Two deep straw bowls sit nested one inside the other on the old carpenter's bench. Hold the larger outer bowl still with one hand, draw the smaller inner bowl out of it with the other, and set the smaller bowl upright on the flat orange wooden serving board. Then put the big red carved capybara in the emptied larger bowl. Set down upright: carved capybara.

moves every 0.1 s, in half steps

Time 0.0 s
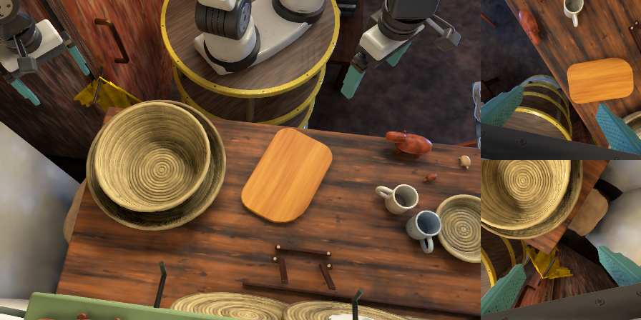C569 R405689364500600500421500439110e472617420 L566673358500600500421500439110e564622445

R501498503500500500460 L500498504500500500460
R499508502500508496460 L486504501499502502460
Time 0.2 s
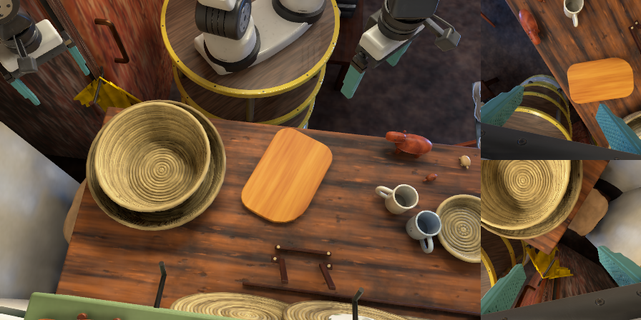C569 R405689364501600500421501439110e472617420 L566673358500600500421500439110e564622445

R496522500500520491460 L463516497498506503460
R495532497502528488460 L438526492497510505500
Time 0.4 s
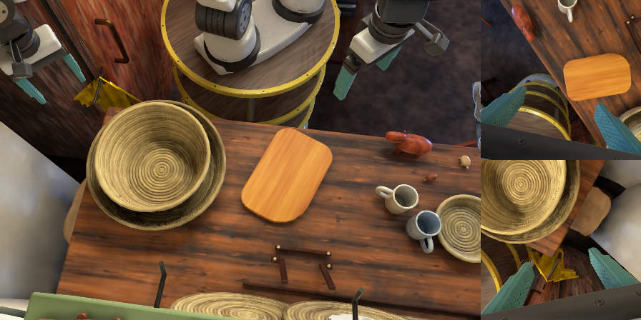C569 R405693363505600501415504447073e471617418 L561676357498600499419498441093e563621445

R495532497501530487460 L418534491496512507460
R497532498501530487470 L407538489495512509462
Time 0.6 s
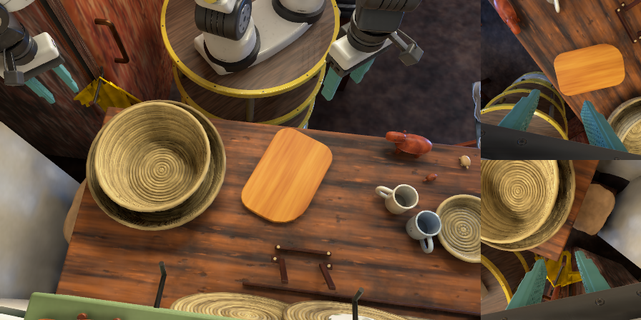C569 R404696362510599500410509457037e469619414 L551680356496600498417495445053e561621445

R498532499502530485500 L403540489495514509500
R497532498502530485500 L404540487495514509500
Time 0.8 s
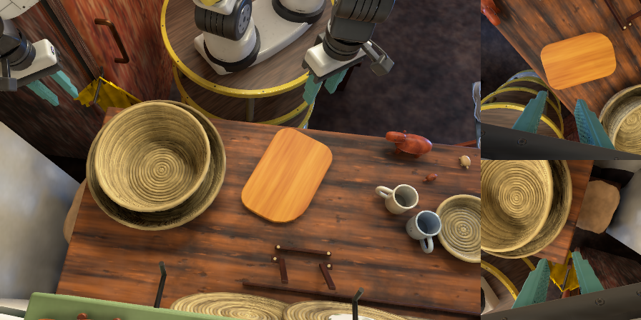C569 R404700362516599500407515468036e467620410 L540684354492600497414492450044e559622444

R496532495501530487500 L402540486494514510500
R497532496501530487500 L404540487494514510500
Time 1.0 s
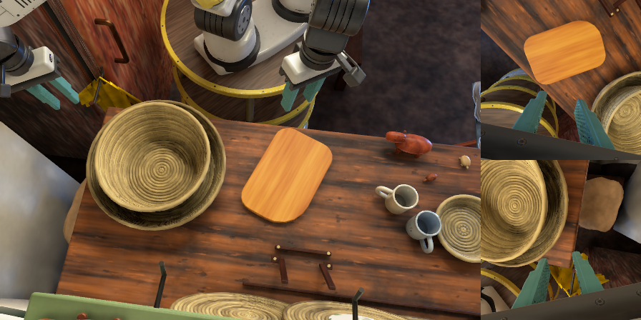C569 R403704361521598498404520479036e465622406 L529689352488599496412488455044e557622442

R499534497502530485500 L403540489494516510500
R499534497502530485500 L403540489497514510500
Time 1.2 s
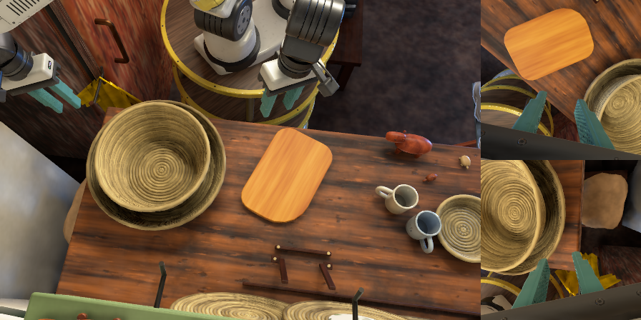C569 R403708360526596496404526490036e462623403 L519694351485599495410484460044e555623440

R498532495501530487500 L403540489497514510500
R500532496502530488500 L406542488494514510500
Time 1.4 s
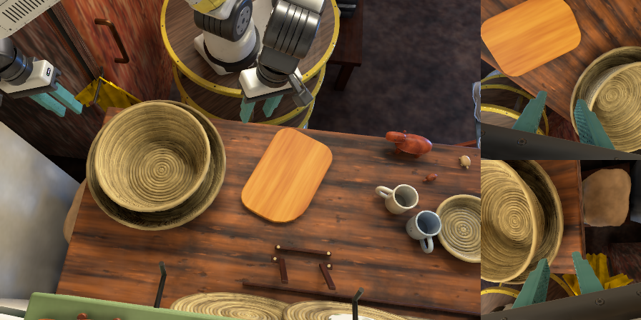C569 R403712359531595493405531502036e460625401 L508698349481598495408481465044e552625436

R502532497502530488500 L406544488494514510500
R503532495501528487500 L410548488495514509500
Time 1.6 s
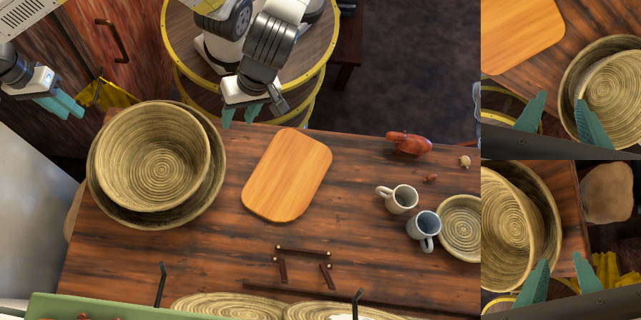C569 R403715358534593491407535513036e458627398 L497704348478597494407477470044e549627433

R503532495502528485500 L416552490495514509500
R506532494502530485500 L433552492495512509500
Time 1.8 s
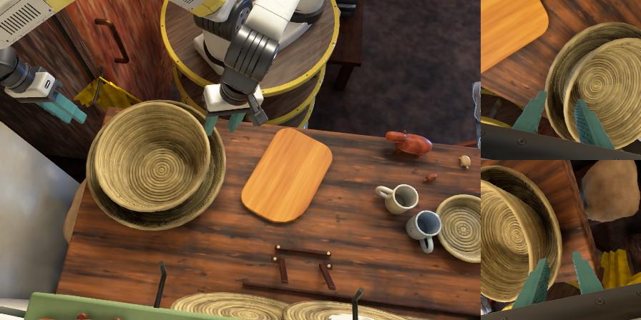C569 R404719358539591488412541523036e456629396 L488710346474596494407474476044e546629429

R510532494501530487500 L455548495496510507500
R508522498500522491500 L477530501497506505500
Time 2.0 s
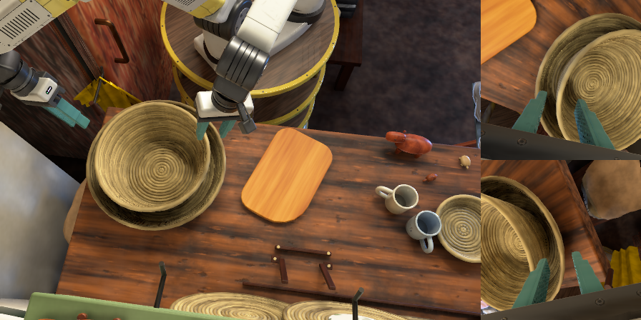C569 R405723357541590484417545533036e454630395 L484715346472596494406472479044e544631426

L492512502
hold
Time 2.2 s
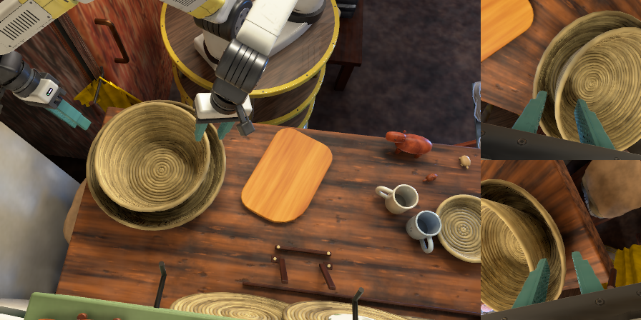C569 R405723356542589483418545534036e454630394 L484716346471596494407471479044e544631426

hold
R501498503
hold
R503498504
R502496505 L502496505
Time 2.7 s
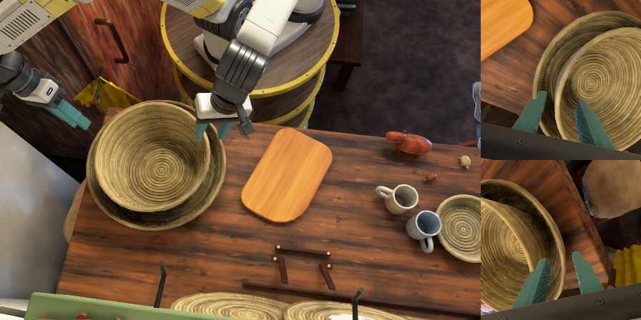C569 R405723357542589483418545534036e454630395 L484716346471596494407471479044e544631426

R502496505
hold
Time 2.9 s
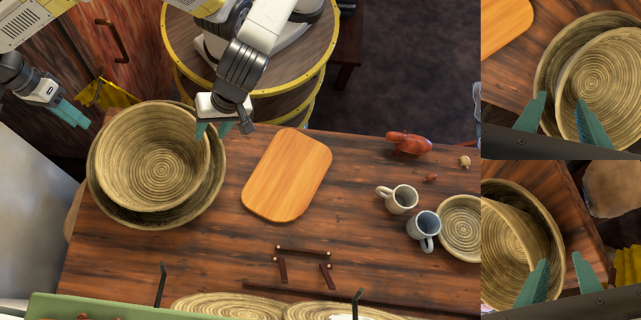C569 R405723357542589483418545534036e454630395 L484715346471596494407471479044e544631426

hold
R502504501 L498502503
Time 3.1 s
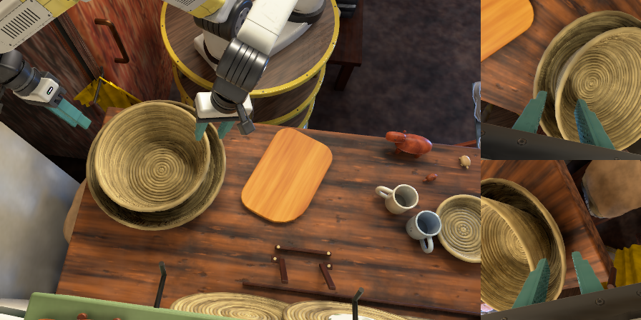C569 R405723357542589483418545534036e454630395 L484715346471596494407471479044e544631426

R514528496 L493524501
R526552491 L484548496
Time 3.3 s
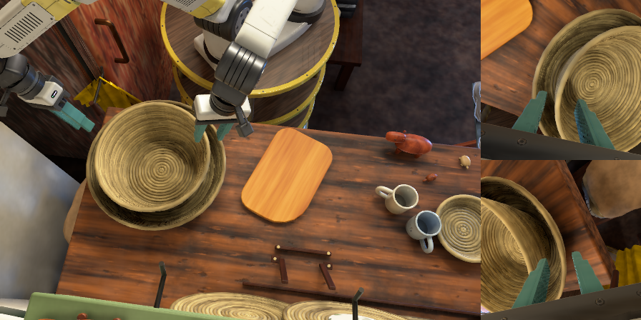C569 R407727356542589483418545534036e454630394 L483719345471596494407471479044e544632425

R530562487 L481560494
R528562486 L481558496
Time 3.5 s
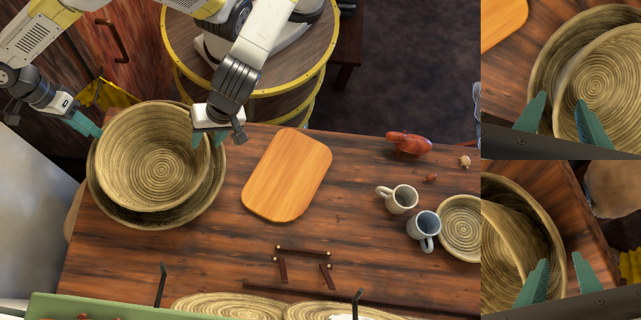C569 R410734354542589483418545534036e454631393 L480726344471596494407471479044e542634422

R524550490498502499500 L485546498
R516534495 L489532499
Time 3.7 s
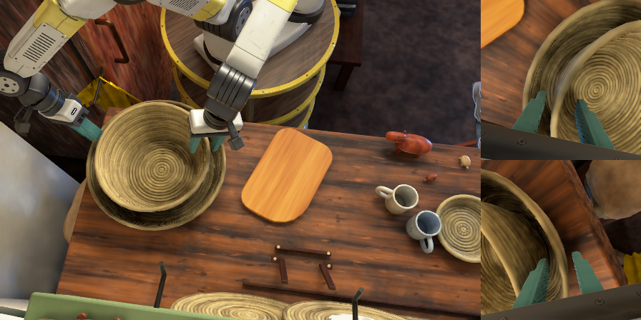C569 R413740353542589482418546535036e454632391 L479731344471596494407471479044e541636420

R509516500 L495516502498500499500
hold
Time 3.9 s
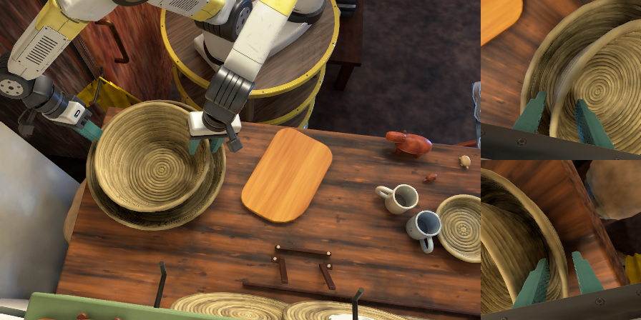C569 R413741353542589482418546535036e454632390 L478732344472596494406471480044e540637420

R501498503 L501498503
R499498502500500500464 L501498503500500500460
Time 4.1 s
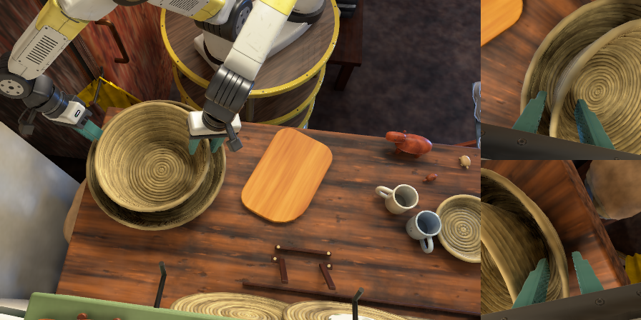C569 R413741353542589482418546535036e454632390 L478732344472596494406471480044e540637420

L501498503500500500460
R501498503 L501498503500500500460
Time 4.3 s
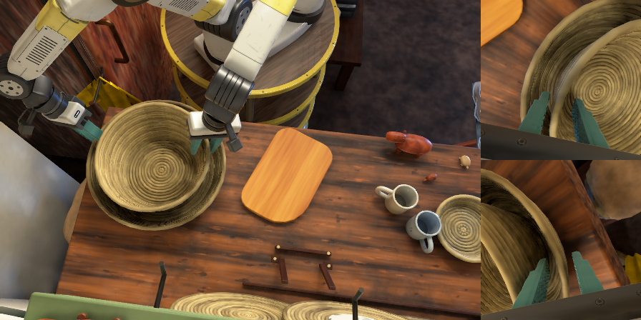C569 R413741352542589482418546535036e454633390 L478732344472596494406471480025e540637420

L501498503500500500464
hold
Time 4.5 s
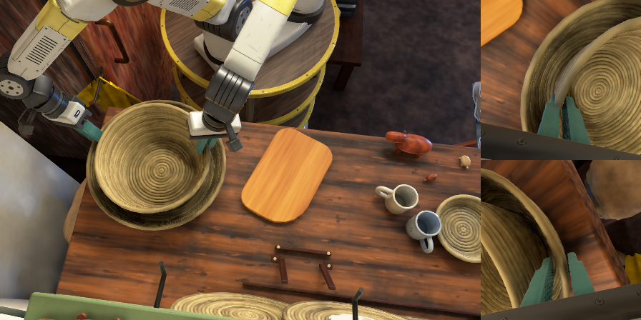C569 R414741352542589482418546535018e454632390 L478732344472596494406471480008e540637420

hold
hold
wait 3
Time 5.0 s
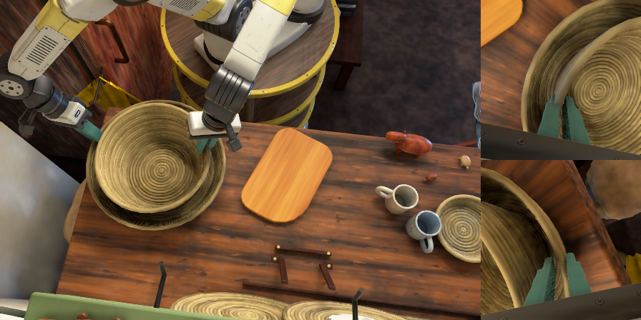C569 R414741352542589482418546535018e454632390 L478732344472596494406471480007e540637420

L506474501
L515444502
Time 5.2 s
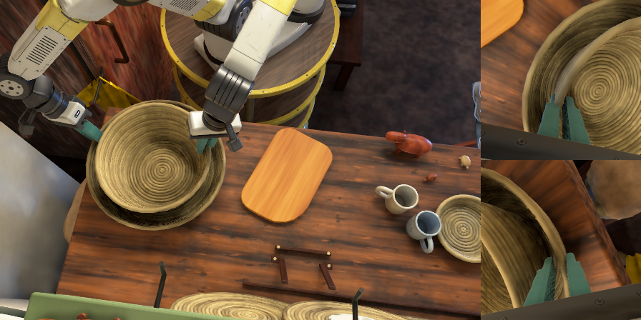C569 R414741352542589482418546535018e454632390 L479731344473596494406472480007e540636420

L524418502
L537406500
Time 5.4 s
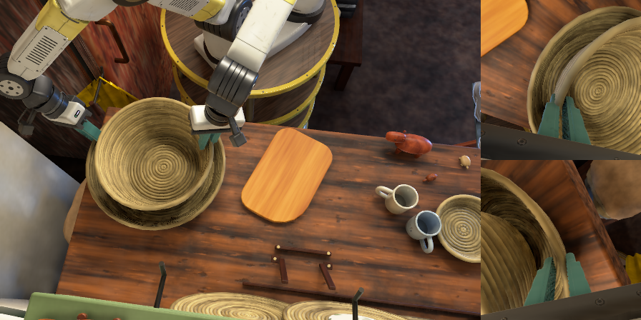C569 R414741352542589482418546535018e454632390 L482722344473596494406472480007e542634422

L559412501498496503500
L578430505498494503500
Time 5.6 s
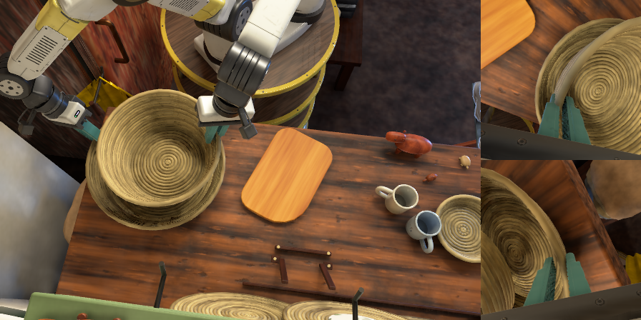C569 R413741352542589482418546535018e454632390 L488713343472596493406472479007e545631426

L594454509499492502500
L603474510499490502500
